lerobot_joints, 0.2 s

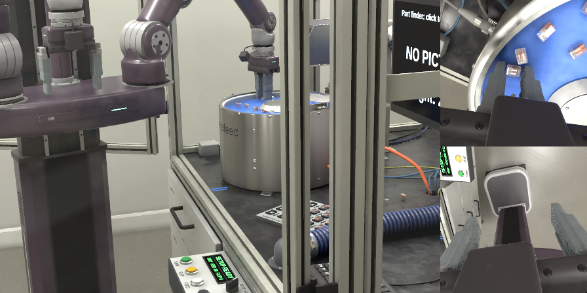R joints -19 0 7 119 0 55 19, 336 -93 402, 0 0 -100, 0 -100 0, 94. L joints 109 40 20 76 0 45 -11, -92 634 220, 0 -1 -100, 99 13 0, 23. Torso joints 778. Base. Camera 1789 -535 673, -85 46 -27, 48 88 -4
{"right_j1.pos": -18.8, "right_j2.pos": -0.3, "right_j3.pos": 6.6, "right_j4.pos": 119.0, "right_j5.pos": 0.0, "right_j6.pos": 54.7, "right_j7.pos": 18.8, "right_grip.pos": 100, "left_j1.pos": 108.8, "left_j2.pos": 39.5, "left_j3.pos": 20.4, "left_j4.pos": 75.6, "left_j5.pos": -0.2, "left_j6.pos": 44.7, "left_j7.pos": -11.1, "left_grip.pos": 24, "t1.pos": 777.9, "forward.pos": 0.0, "left.pos": 0.0, "turn_left.pos": 0.0}

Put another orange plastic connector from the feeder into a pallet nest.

{"right_j1.pos": -18.8, "right_j2.pos": -0.3, "right_j3.pos": 6.6, "right_j4.pos": 119.0, "right_j5.pos": 0.0, "right_j6.pos": 54.7, "right_j7.pos": 18.8, "right_grip.pos": 100, "left_j1.pos": 108.8, "left_j2.pos": 39.3, "left_j3.pos": 20.6, "left_j4.pos": 75.8, "left_j5.pos": 0.2, "left_j6.pos": 44.2, "left_j7.pos": -11.4, "left_grip.pos": 15, "t1.pos": 777.9, "forward.pos": 0.0, "left.pos": 0.0, "turn_left.pos": 0.0}
